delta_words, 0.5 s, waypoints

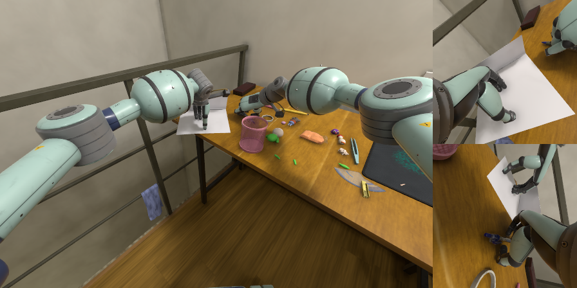R 137 381 678, 9 82 56, -99 0 15, 14, tips 18 26 106, 17 67 107, 6 43 74, -10 40 66. L -52 369 609, 0 100 0, 17 0 -99, 60, tips 15 -9 124, 21 -84 125, 4 -84 125, -12 -85 122. Camera 1124, 0 63 78, 100 0 0

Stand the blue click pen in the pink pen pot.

R down 4 away 1 tipaway 0 open 1t500500500i500501500m500500500r500500500 L down 1 away 1 close 1t499501500i500500500m500500501r500500500
